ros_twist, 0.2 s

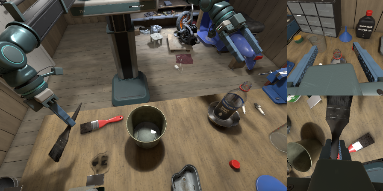R 921 -161 1111, 27 25 -93, -54 -76 -36, 17. L 819 475 1231, 84 34 -43, 36 -93 -2, 80. Camera 1150 80 1514, -60 5 -80, 13 99 -3

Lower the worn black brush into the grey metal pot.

right_twist: {linear: {x: 0.002, y: 0.122, z: 0.019}, angular: {x: 0.44, y: 0.21, z: -0.48}}
right_gripper: {position: 0.000}
left_twist: {linear: {x: 0.000, y: 0.000, z: 0.000}, angular: {x: 0.00, y: 0.00, z: 0.00}}
left_gripper: {position: 0.080}
